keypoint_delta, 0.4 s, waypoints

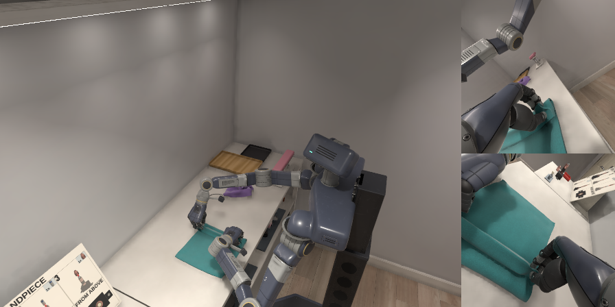R -126 1144 1182, 6 99 13, -47 14 -87, 1, tips 15 28 124, 22 45 124, 4 43 124, -11 43 56, -22 42 51. L 64 1147 1094, 17 91 39, -37 42 -83, 3, tips 20 -40 124, 23 -64 123, 9 -53 128, -10 -43 56, -22 -42 51. Base. Camera 1179, 1 51 86, 100 -2 0

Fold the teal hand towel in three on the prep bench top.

R500500501509497517490503482t500492501i502524503m502527503r500498505l501498507 L501500500492508484507491517t494518501i500488502m499483498r500504506l501503505 B500500500
